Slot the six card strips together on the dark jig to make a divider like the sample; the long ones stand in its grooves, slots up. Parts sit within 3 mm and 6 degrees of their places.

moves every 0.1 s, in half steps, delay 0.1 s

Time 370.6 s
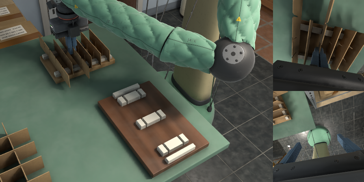C544 R467618537500600501448500585110e399583639 L453662461500600500584500554001e567619407

L503444498
L514440492
L524438482
L536454466
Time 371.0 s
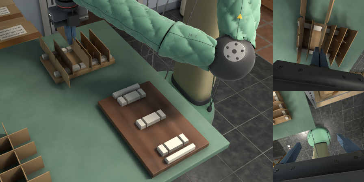C544 R467618537500600501448500585110e399583639 L454651459499600500584501554001e566615404

L545472454
L553486447
L554494445
L555498442
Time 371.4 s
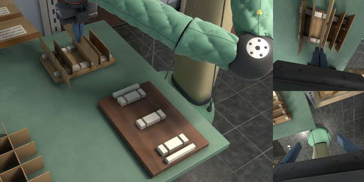C544 R467618537500600501448500585110e399583639 L463644450499600500584501554001e577608398

L552498441
L553498443
L554496445
L552496441
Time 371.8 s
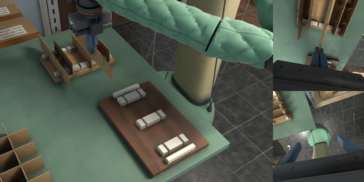C544 R467618537500600501448500585110e399583639 L474644437499600500584500554001e593600393

L550496442
L550496442
L550494442
L550496447
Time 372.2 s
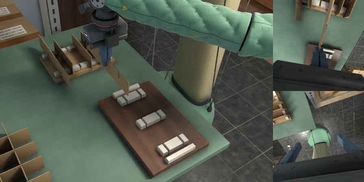C544 R467618537500600501448500585110e399583639 L486644423499600500584501554001e608589389

L553496443
L556496444
L556496444
L552500446
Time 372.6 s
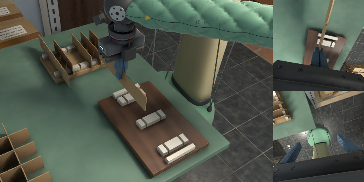C544 R467618537500600501448500585110e399583640 L497644410499600500584500554001e621576388

L549504445
L548512450
L542522456
L532534466
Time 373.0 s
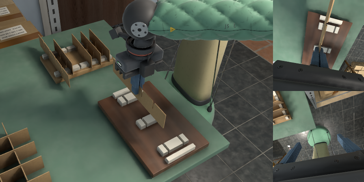C544 R467618537500600501448500585110e399583640 L508646397499600500584500554001e632564388

L524538477
L516536488
L507530496498498501500
L501520502
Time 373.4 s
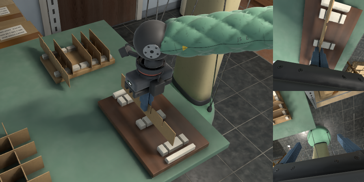C544 R467618537500600501448500585110e399583640 L513654391500600500584500554001e634561388

L499510503
hold
hold
hold
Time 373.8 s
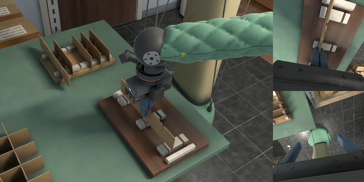C544 R467618537500600501448500585110e399583640 L513658391499600500584501555001e634563389

hold
hold
L500496504
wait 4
L501498502
L501500502
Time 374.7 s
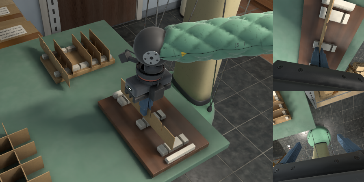C544 R467618537500600501448500585110e399583640 L513658391499600500584501555001e634563389

L501502502
L501504502500502500500
L501504502
L501504502
